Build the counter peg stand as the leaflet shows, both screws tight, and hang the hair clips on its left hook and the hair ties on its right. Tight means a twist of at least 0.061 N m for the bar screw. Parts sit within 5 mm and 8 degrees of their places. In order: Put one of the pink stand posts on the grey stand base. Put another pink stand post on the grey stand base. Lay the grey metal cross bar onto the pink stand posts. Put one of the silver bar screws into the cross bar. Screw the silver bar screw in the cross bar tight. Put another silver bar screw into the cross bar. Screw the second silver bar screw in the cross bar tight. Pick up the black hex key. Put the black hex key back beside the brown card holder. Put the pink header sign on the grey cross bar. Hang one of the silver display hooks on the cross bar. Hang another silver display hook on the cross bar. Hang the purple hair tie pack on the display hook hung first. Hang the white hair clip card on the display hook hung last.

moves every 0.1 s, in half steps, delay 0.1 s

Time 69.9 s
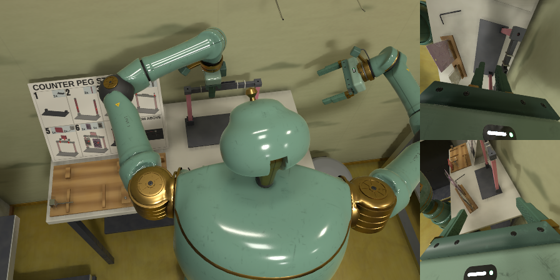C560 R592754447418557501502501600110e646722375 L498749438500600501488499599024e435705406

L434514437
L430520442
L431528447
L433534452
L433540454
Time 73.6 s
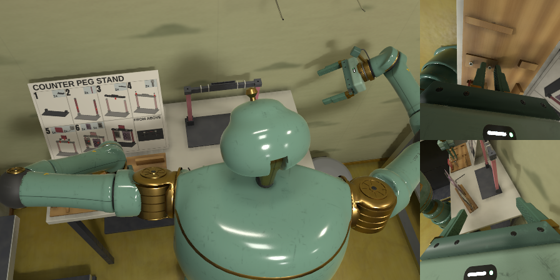C560 R592754447418557501502501600110e646722375 L426803381499600500488500599019e388705338

hold
L500500500500498500500
hold
hold
L498498499500500500481
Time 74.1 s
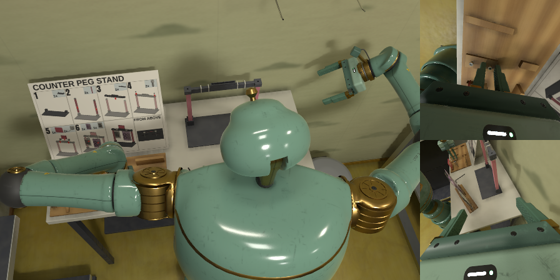C560 R592754447418557501502501600110e646722375 L426804381499600500488500599019e388705338

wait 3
L501500498
hold
hold
L500496500
L500492500
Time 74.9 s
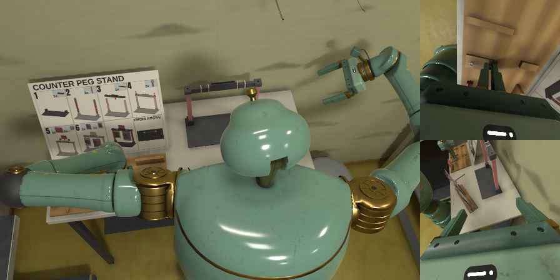C560 R592754447418557501502501600110e646722375 L426803381499600500488500599007e388705338

L501486498
L503480499
L505464506
L506448514
L518442531
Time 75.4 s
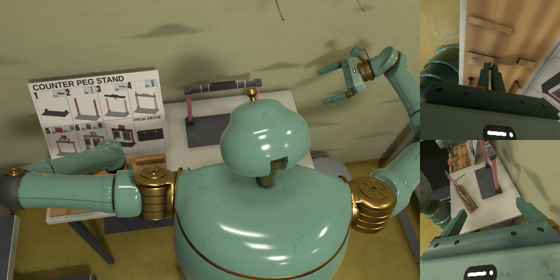C560 R592754447418557501502501600110e646722375 L426798381499600500487500599007e388703336

L529446547
L538452558
L541456563
L541456561
L543456556
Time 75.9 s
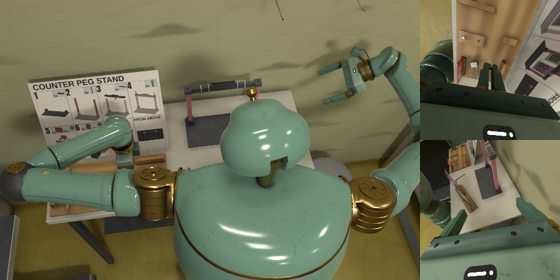C560 R592754447418557501502501600110e646722375 L434784394499600500488500599007e389707343

L546452552
L548450549
L549450545
L551450543e526504569
L554450542
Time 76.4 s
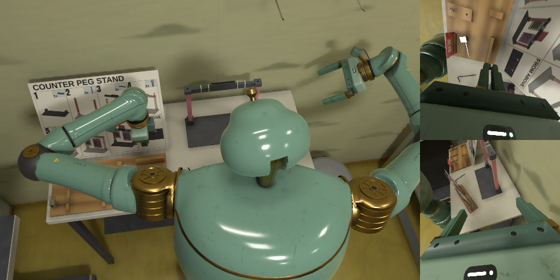C560 R592754447418557501502501600110e646722375 L446771408499600500487500599007e393713360

L554450542
L554454542
L555454547
L554456548
L551460550
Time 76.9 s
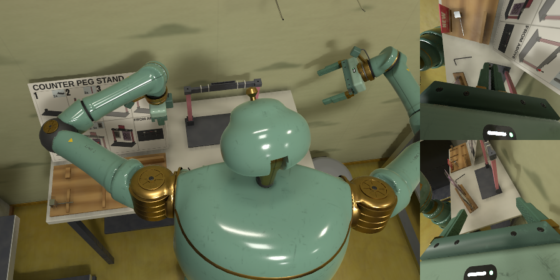C560 R592754447418557501502501600110e646721375 L461758420499600500488500599007e403712379

L550464555
L548470561
L544474566
L537478568
L531488562
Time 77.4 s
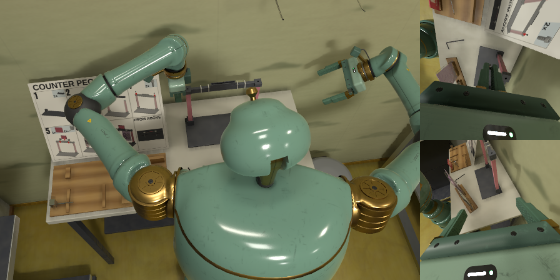C560 R592754447418557501502501600110e646721375 L475749436499600499487501599007e417708395

L523500553
L515512538
L508520521
L502514507
hold
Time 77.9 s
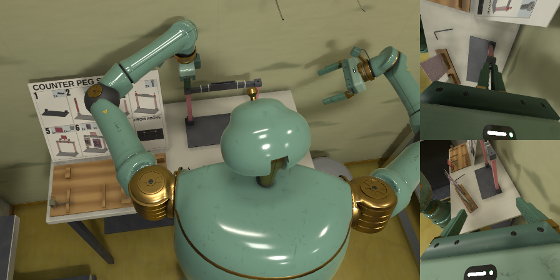C560 R592754447418557501502501600110e646721375 L481750448499600500488500599007e427708402

hold
hold
hold
L498500499500502500500
L499502497
L499502497
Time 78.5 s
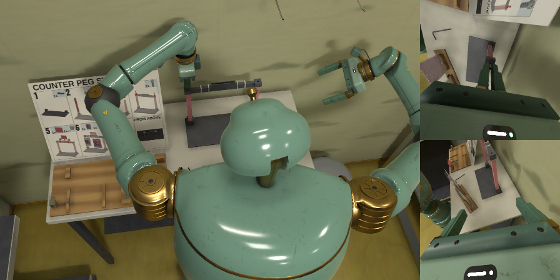C560 R592754447418557501502501600110e646721375 L480751448499600500488500599007e427709402

L499502497
L500502500
L500502500
L501504498
L501504498
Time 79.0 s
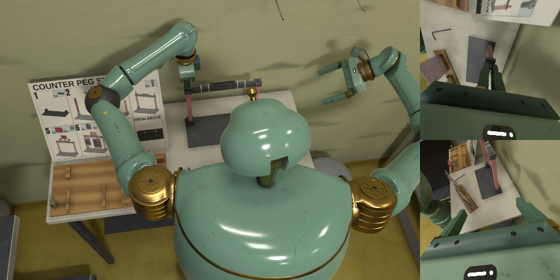C560 R592754447418557501502501600110e646721375 L480752448499600500488500599007e427709402

L501504498
hold
L500502500
L500504500
L501504498
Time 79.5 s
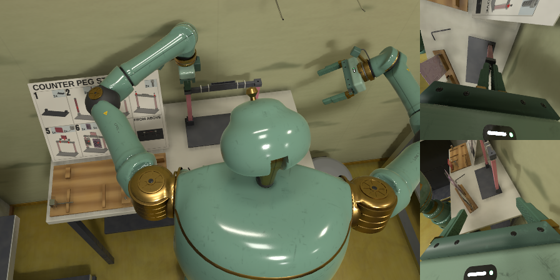C560 R592754447418557501502501600110e646721375 L480753448499600500488500599007e427710402

L499502497
L498502499
L498502499
L501502498
L501502498
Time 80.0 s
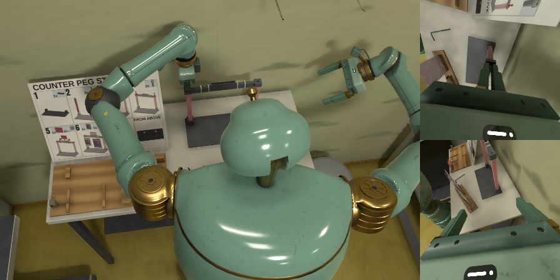C560 R592754447418557501502501600110e646721375 L480754448499600500488500599007e427711402

L500502500
L500502500
hold
hold
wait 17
L500502500500508500500
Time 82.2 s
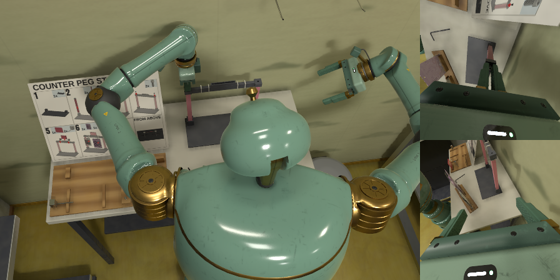C560 R592754447418557501502501600110e646721375 L480754448499600500488500599007e427711402

L500502500500520500500
L501502498500528500500
L501502498500530500500
L500502500500532500500
L500502500500532500500
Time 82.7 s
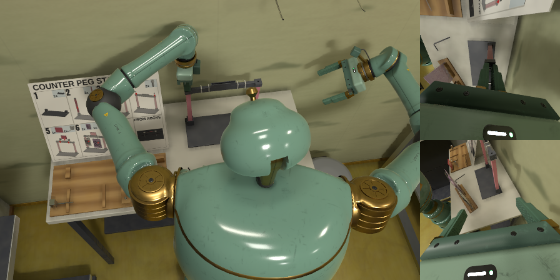C560 R592754447418557501502501600110e646721375 L480754448499600500509500600007e427712402

L501502498500530500500
L499502497500530500500
L498502499500532500500
L500502500500532500500
L501502498500532500500
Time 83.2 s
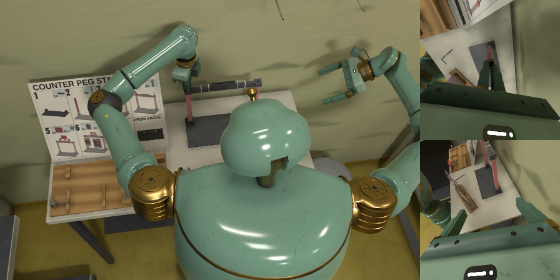C560 R592754447418557501502501600110e646721375 L480754449500600500537500593007e428714402

L501502498500532500500
L500502500500532500500
L500502500500532500500
L501502498500530500500
L501502498500530500500
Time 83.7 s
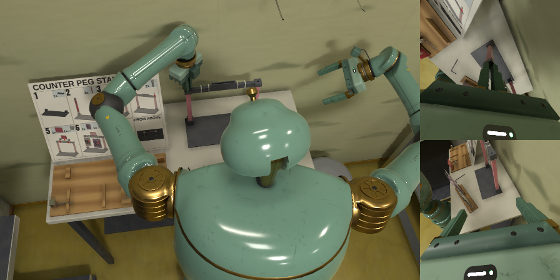C560 R592754447418557501502501600110e646721375 L480754449500600500563500578007e428716402

L500502500500532500500
L500502500500532500500
L501502498500524500500
L501502498500512500500
hold
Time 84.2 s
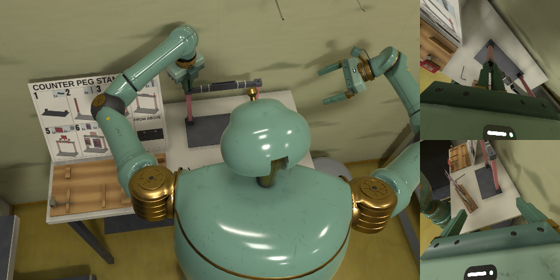C560 R592754447418557501502501600110e646721375 L480754449500600501580500560007e429718402

hold
L498502499500518500500
L498502499500550500500
L501502498498574499500
L501502498498580499500
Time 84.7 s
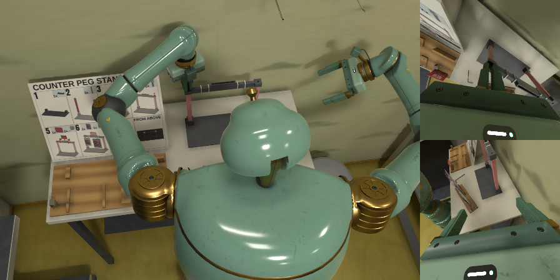C560 R592754447418557501502501600110e646721375 L480754449500600500592500539007e429719402

L501502498500580500500
L501502498500582500500
L501502498500582500500
L498502499500582500500
L500502500500582500500
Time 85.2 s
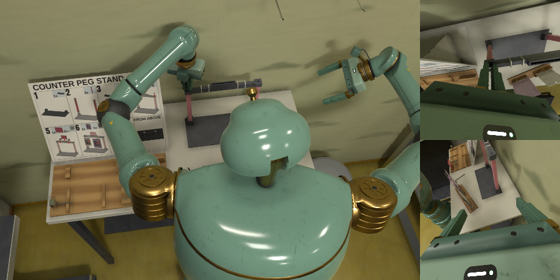C560 R592754447418557501502501600110e646721375 L481754449500600500594500465007e431724402

L501502498500582500500
L501502498500580500500
L499502497498580499500
L498502499498582499500
L500502500500582500500
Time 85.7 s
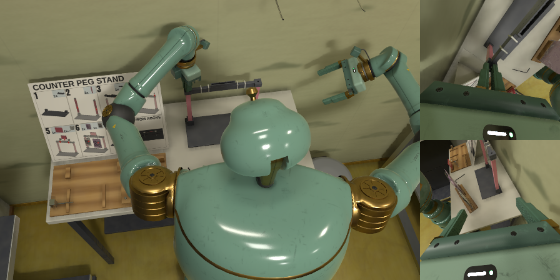C560 R592754447418557501502501600110e646721375 L481754449500600499544499410007e434729401

L501502498500582500500
L501500498500564500500
L500500500500530500500
L500500500500508500500
hold
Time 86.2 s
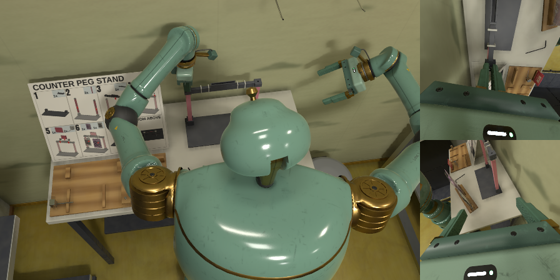C560 R592754447418557501502501600110e646721375 L481754449500600499494499400007e436731401

hold
L500500500500500500515
L500500500500500500507
hold
L499498497
hold
